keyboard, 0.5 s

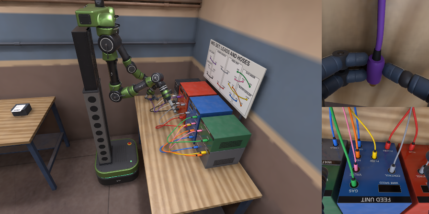R 102 707 1058, 34 93 14, -38 0 92, 126, tips 0 -75 145, 12 74 147, -12 74 147. L -79 1059 1692, -4 99 15, -95 1 -32, 16, tips 0 16 128, 12 -16 130, -12 -17 130. Base. Camera 1061, 2 56 83, 100 -4 0

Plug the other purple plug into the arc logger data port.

L> d7 r39 s4 i3 e9 l2 x15 thumb 0 -1 0 index 0 1 1
